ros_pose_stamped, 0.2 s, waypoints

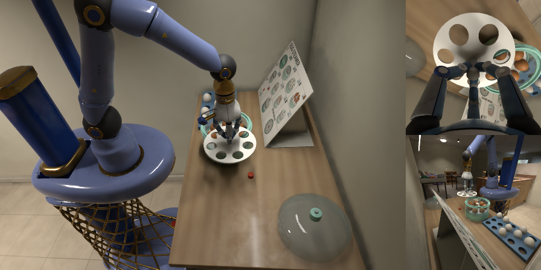R 433 80 193, 0 -1 -100, -21 98 -1, 8, tips 0 -12 146, 10 6 145, -11 7 146. Base. Camera 518 -543 780, -20 72 -67, 98 15 -13
pose: {position: {x: 0.4333, y: 0.0801, z: 0.1933}, orientation: {x: -0.105, y: 0.995, z: -0.004, w: 0.000}}
gripper: {position: 0.0083}
thumb: {thumb_x: 0.0000, thumb_y: -0.0120, thumb_z: 0.1459}
index: {index_x: 0.0096, index_y: 0.0060, index_z: 0.1452}
middle: {middle_x: -0.0109, middle_y: 0.0073, middle_z: 0.1456}
base: {forward: 0.0000, left: 0.0000, turn_left: 0.000}

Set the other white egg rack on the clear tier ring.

pose: {position: {x: 0.4270, y: 0.1168, z: 0.1931}, orientation: {x: -0.104, y: 0.995, z: -0.001, w: 0.000}}
gripper: {position: 0.0000}
thumb: {thumb_x: 0.0000, thumb_y: 0.0029, thumb_z: 0.1380}
index: {index_x: -0.0072, index_y: -0.0040, index_z: 0.1344}
middle: {middle_x: 0.0069, middle_y: -0.0047, middle_z: 0.1336}
base: {forward: 0.0001, left: -0.0002, turn_left: 0.000}
